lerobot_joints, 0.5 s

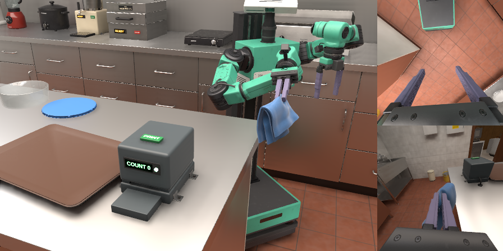R joints 62 41 -47 105 -2 -101 -102, 599 -334 142, 71 -63 -30, -70 -69 -20, 8. L joints 116 17 -87 88 115 -100 74, 451 -3 63, 0 0 -100, 0 100 0, 80. Torso joints 600. Camera 1379 -964 486, -84 36 -41, 39 92 0
{"right_j1.pos": 61.6, "right_j2.pos": 40.9, "right_j3.pos": -47.2, "right_j4.pos": 104.6, "right_j5.pos": -2.3, "right_j6.pos": -100.7, "right_j7.pos": -102.4, "right_grip.pos": 10, "left_j1.pos": 115.8, "left_j2.pos": 16.5, "left_j3.pos": -87.5, "left_j4.pos": 88.0, "left_j5.pos": 114.6, "left_j6.pos": -100.3, "left_j7.pos": 74.3, "left_grip.pos": 100, "t1.pos": 600.3}

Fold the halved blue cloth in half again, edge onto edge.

{"right_j1.pos": 61.3, "right_j2.pos": 41.2, "right_j3.pos": -46.9, "right_j4.pos": 105.0, "right_j5.pos": -2.0, "right_j6.pos": -100.3, "right_j7.pos": -102.6, "right_grip.pos": 2, "left_j1.pos": 115.8, "left_j2.pos": 16.5, "left_j3.pos": -87.5, "left_j4.pos": 87.9, "left_j5.pos": 114.6, "left_j6.pos": -100.3, "left_j7.pos": 74.3, "left_grip.pos": 100, "t1.pos": 600.3}
